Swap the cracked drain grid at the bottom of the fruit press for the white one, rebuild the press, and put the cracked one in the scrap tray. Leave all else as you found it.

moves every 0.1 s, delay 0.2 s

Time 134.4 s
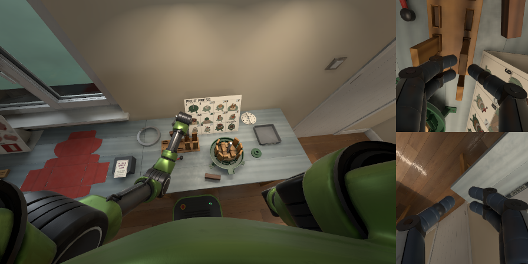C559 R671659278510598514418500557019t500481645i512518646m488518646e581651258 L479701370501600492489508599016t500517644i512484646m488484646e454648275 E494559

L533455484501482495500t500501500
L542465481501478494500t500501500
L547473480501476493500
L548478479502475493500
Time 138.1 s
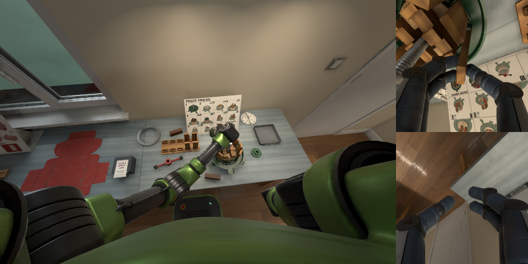C559 R670659278510598514418500557019t500481645i512518646m488518646e581651258 L532686349521596518416508553006t500512644i512489646m488489646e474645270 E494559

L451464525500519500500
L444473528500522500500
L440481527501523500500
L439485523501524500500
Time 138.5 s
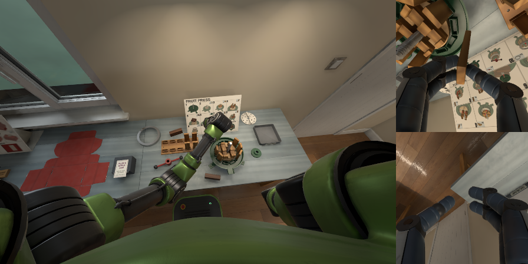C559 R670659278510598515418500557019t500481645i512518646m488518646e581651258 L520674356524596514426509567006t500512644i512489646m488489646e469646272 E494559

L438487516501524500500
L438487509501525500500
L437487500501525500500
L437489492501525501500
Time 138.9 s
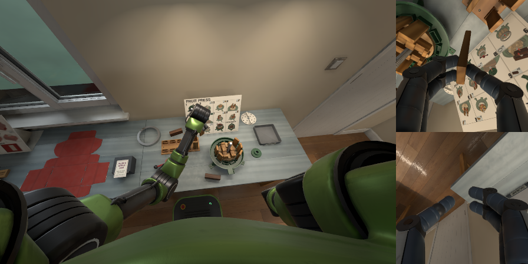C559 R670659278510598515418500557019t500481645i512518646m488518646e581651258 L502670362527596507446509584006t500512644i512489646m488489646e460648272 E494559

L438493484501524501500
L439500477500524501500
L443514474500522500500
L449529475500520500500
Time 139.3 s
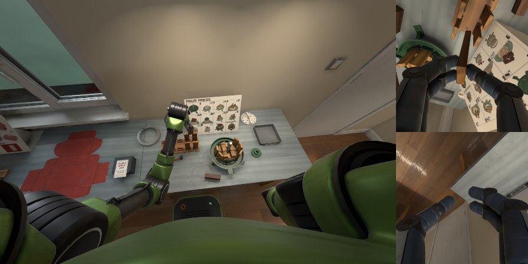C559 R671659278510598515418500557019t500481645i512518646m488518646e581651258 L483668359527596501470508595006t500512644i512489646m488489646e451651267 E494559

L460545479500516500500
L471556483500511500500
L482563489500507500500
L489564494
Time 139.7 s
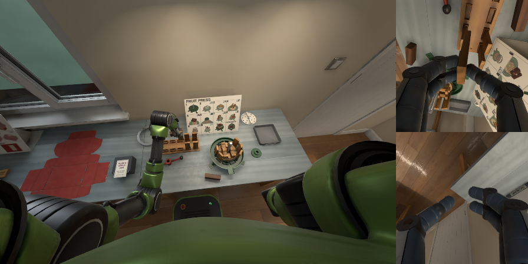C559 R671659278510598515418500557019t500481645i512518646m488518646e582651258 L469679353527596495488508599006t500512644i512489646m488489646e445654258 E494559

L494557497
L496547498
L498530498
hold
